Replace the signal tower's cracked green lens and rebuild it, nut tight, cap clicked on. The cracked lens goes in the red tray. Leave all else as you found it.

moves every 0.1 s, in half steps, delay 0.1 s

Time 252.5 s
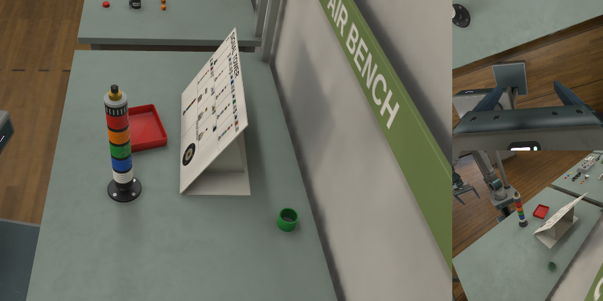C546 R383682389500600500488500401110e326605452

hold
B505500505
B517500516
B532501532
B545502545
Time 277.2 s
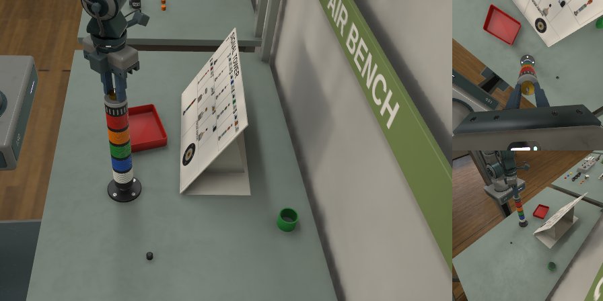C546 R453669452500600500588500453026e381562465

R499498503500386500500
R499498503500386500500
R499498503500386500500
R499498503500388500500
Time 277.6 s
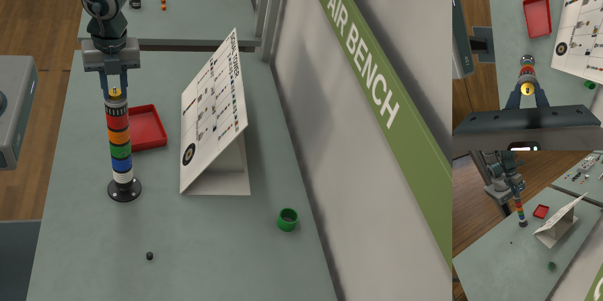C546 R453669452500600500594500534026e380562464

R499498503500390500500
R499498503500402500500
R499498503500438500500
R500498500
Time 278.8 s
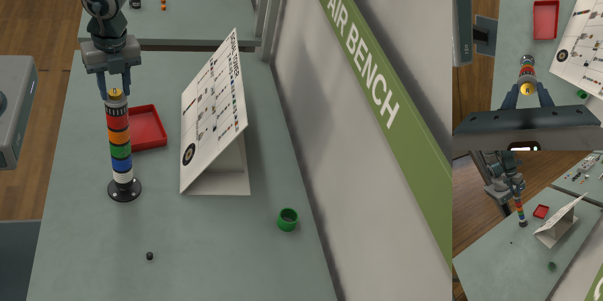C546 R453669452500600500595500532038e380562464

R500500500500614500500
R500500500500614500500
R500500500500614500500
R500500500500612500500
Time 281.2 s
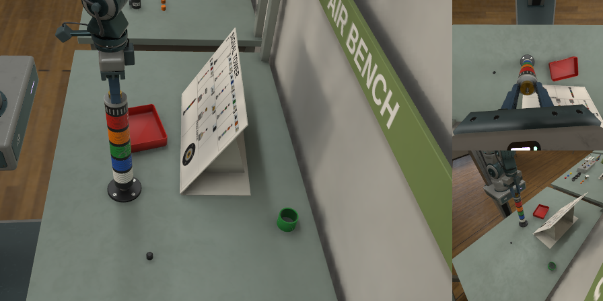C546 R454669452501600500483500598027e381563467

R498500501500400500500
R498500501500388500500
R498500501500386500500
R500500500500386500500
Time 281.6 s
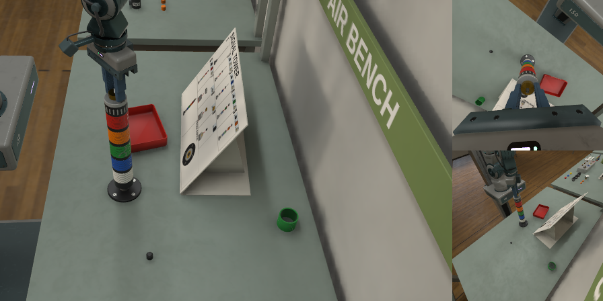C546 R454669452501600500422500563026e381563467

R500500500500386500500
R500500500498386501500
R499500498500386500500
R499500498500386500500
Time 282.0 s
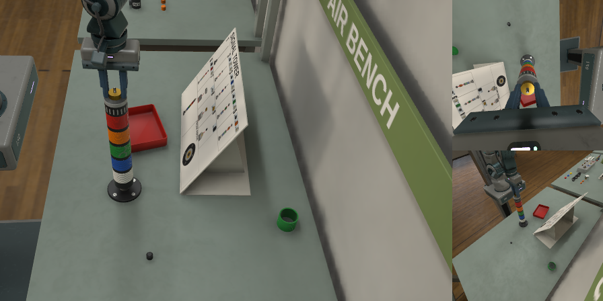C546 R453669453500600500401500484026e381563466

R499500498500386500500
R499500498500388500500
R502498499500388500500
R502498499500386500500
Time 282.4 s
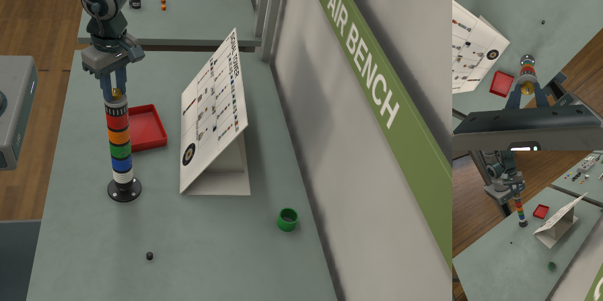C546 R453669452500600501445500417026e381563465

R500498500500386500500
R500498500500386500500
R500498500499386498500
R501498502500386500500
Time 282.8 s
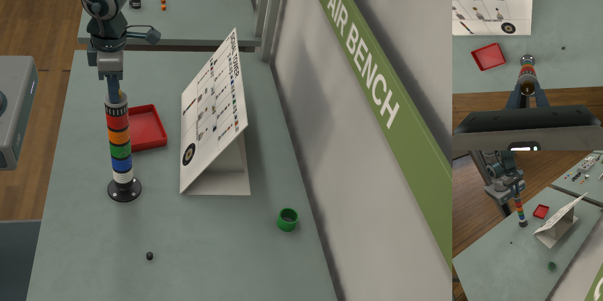C546 R453669452499600500525500403026e381563465

R501498502500386500500
R501500502500386500500
R501500502500386500500
R500500504500386500500
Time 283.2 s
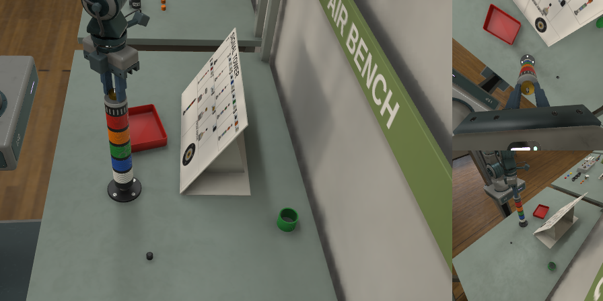C546 R453669452499600500588500453026e381563465

R499498503500386500500
R499498503500386500500
R499498503500386500500
R499498503500386500500
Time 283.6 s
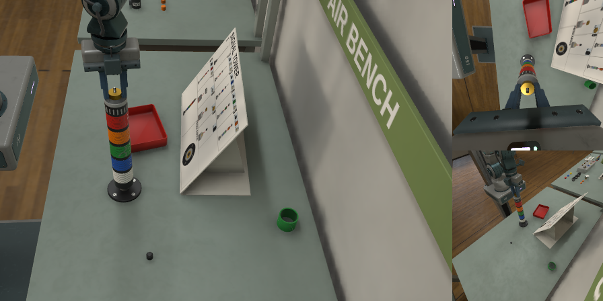C546 R453669451500600499594500534026e380563464

R499498503500390500500
R499498503501402502500
R499498503500438500500
hold
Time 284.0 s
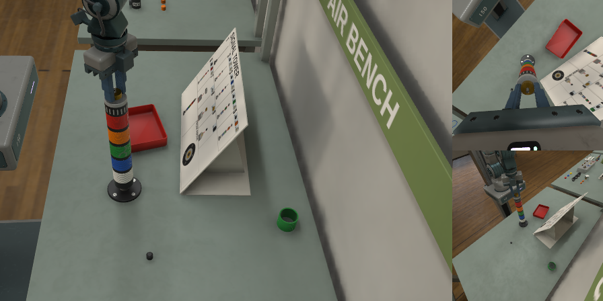C546 R454669452500600499546500589026e380563464

hold
hold
R500500500500500500500
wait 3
R498500501500544500514
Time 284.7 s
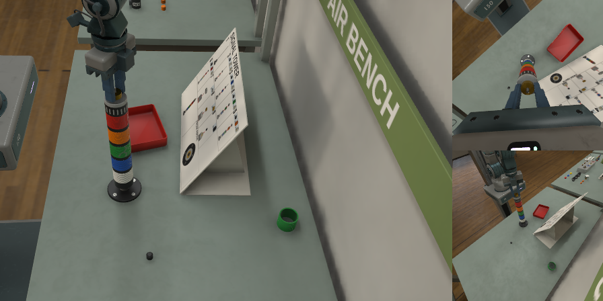C546 R454669452500600499542500591026e380563464

R496500502500586500511
R498500501500606500500
R500500500500610500500
R500500500500614500500
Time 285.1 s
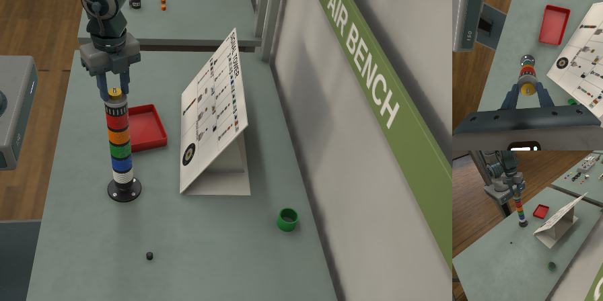C546 R453669452500600499586500551037e380563464

R500498500500614500500
R500498500502614499500
R502500499502614499500
R502500499500614500500
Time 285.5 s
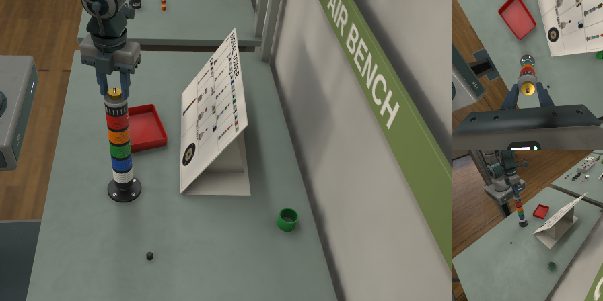C546 R453669452500600500595500470037e380563464

R501500502500612500500
R500500500500612500500
R500500500501614502500
R500500500501614502500
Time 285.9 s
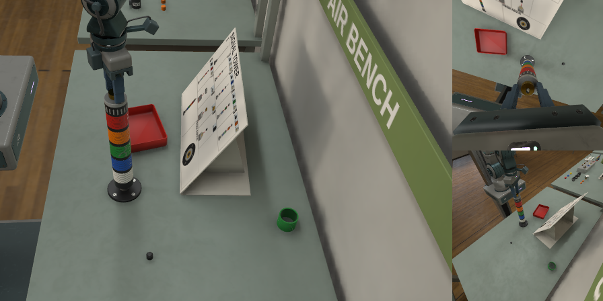C546 R453669452500600500543500410037e380563464

R500500500500614500500
R498500501500614500500
R500500500500614500500
R500500500500614500500
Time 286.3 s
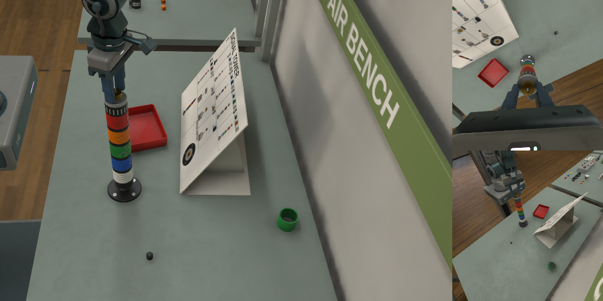C546 R453669452500600500461500408037e381563465

R500500500500614500500
R498500501500612500500
R500500500500612500500
R500500500500614500500
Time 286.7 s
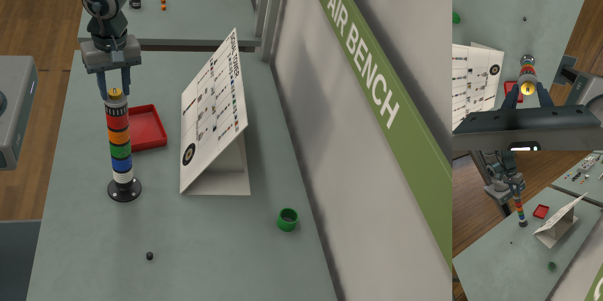C546 R453669453500600500406500466037e381563465

R500498500500614500500
R500500500500614500500
R501500497500614500500
R499500498500614500500
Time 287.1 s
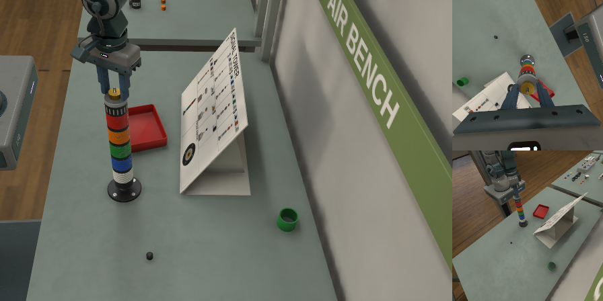C546 R454669452500600500412500548037e381563465

R500498500500612500500
R500498500500608500500
R501500502500590500463
R501500502500520500500
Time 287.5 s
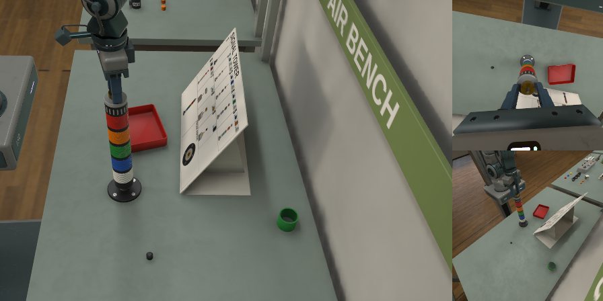C546 R454669452500600500473500596037e381563466

R500500500500444500500
R500500500500400500500
R500500500500388500500
R500500500500386500500
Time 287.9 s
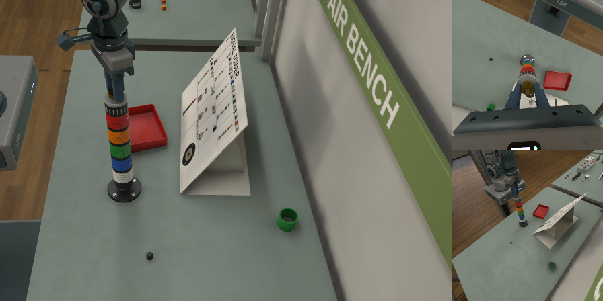C546 R454669452500600500437500578027e381563466

R500500500500386500500
R500500500500386500500
R500500500500386500500
R502500499500386500500
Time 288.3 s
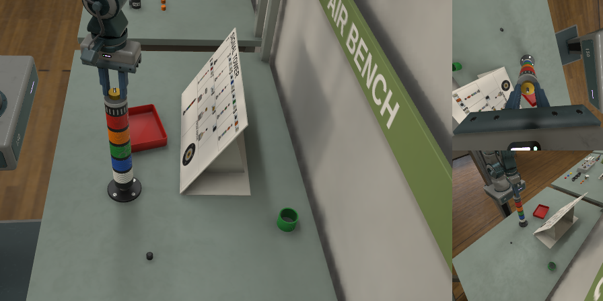C546 R453669452500600500400500505027e381563465

R502500499500386500500
R502500499500386500500
R502500499502386499500
R502500499500386500500
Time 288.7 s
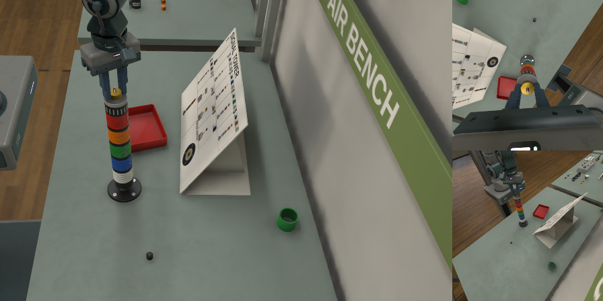C546 R453668452500600500429500429027e381563465

R502500499500388500500
R502502499502388499500
R502502499500386500500
R503502501500386500500
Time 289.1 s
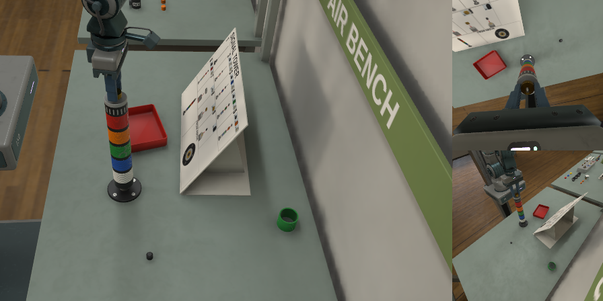C546 R453668452500600500504500400027e380563464

R503500501502386499500
R503500501500386500500
R501500502500386500500
R501500502502386499500
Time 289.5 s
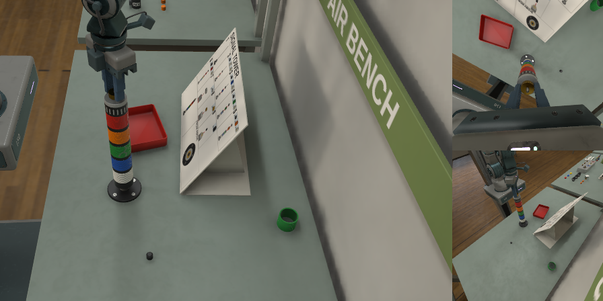C546 R453668452499600500577500436027e380563464

R501500502500386500500
R499500503500386500500
R499500503500386500500
R499500503500386500500
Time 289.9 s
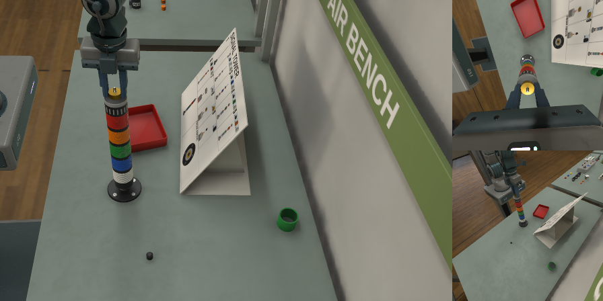C546 R453668452500600499599500514027e380563464

R499500503501388502500
R499500503501392502500
R499500503500402500500
R498500501500438500500
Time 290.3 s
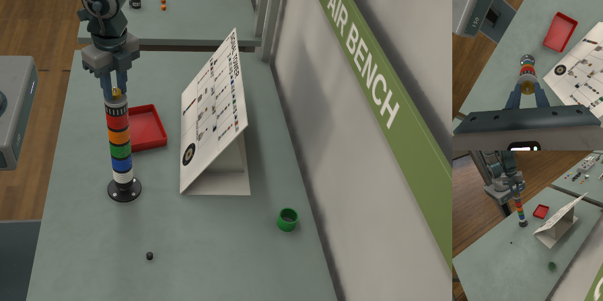C546 R454668452500600500559500581027e380563463

R498500501500476500500
hold
hold
R498500501500542500514
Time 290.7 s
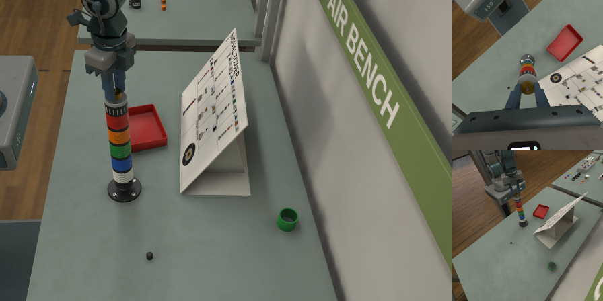C546 R454668452500600500542500591027e380563463

R499500503500584500511
R500500500500606500500
R500500500500612500500
R500500500500614500500
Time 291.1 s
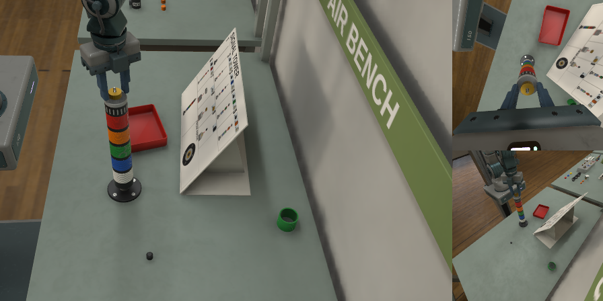C546 R453668452500600500586500551038e380563463

R500500500500614500500
R500500500500614500500
R500500500500614500500
R500500500500614500500
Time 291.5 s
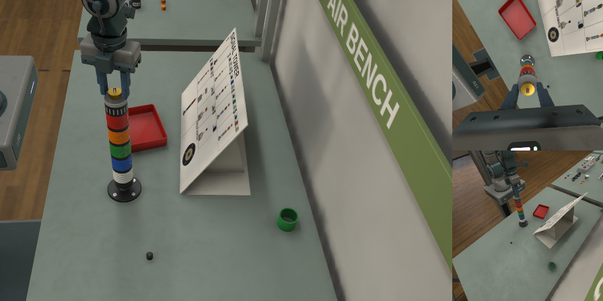C546 R453668452500600500596500471038e380563464

R500500500500614500500
R500500500500612500500
R500500500502612499500
R499500498502614499500
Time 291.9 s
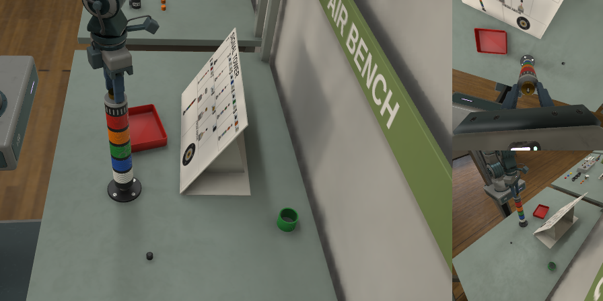C546 R453668452500600500543500410038e380563464

R499500498500614500500
R500500500500614500500
R501500502500614500500
R500500500500614500500
